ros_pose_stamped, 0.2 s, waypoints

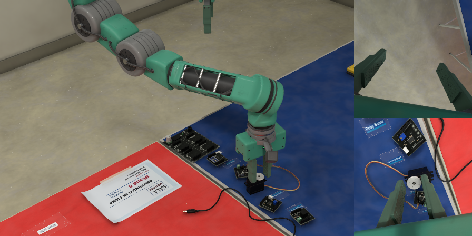R 485 -575 785, 0 0 -100, -85 -52 0, 31. L 330 6 933, 0 0 -100, 0 -100 0, 104. Base. Camera 451 -1700 1748, -12 81 -57, 99 10 -6
right_pose: {position: {x: 0.4853, y: -0.5752, z: 0.7853}, orientation: {x: 0.873, y: -0.488, z: -0.001, w: 0.002}}
right_gripper: {position: 0.0310}
left_pose: {position: {x: 0.3296, y: 0.0062, z: 0.9327}, orientation: {x: -1.000, y: 0.000, z: 0.000, w: 0.000}}
left_gripper: {position: 0.1040}
base: {forward: 0.0000, left: 0.0000, turn_left: 0.000}

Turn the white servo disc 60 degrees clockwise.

right_pose: {position: {x: 0.4859, y: -0.5746, z: 0.7862}, orientation: {x: 0.873, y: -0.488, z: -0.001, w: 0.001}}
left_pose: {position: {x: 0.3298, y: 0.0064, z: 0.9326}, orientation: {x: -1.000, y: 0.000, z: 0.000, w: 0.000}}
